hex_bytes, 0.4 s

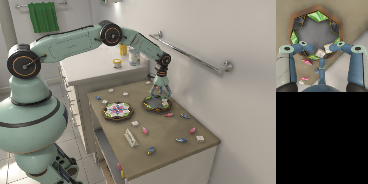R 133 673 1088, 0 100 0, 92 0 39, 44, tips 0 -30 132, 26 15 133, -26 15 133. Base. Camera 732, 0 51 86, 100 1 0

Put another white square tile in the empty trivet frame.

800800800800800800B1B8008008008008008008008008008018B0800
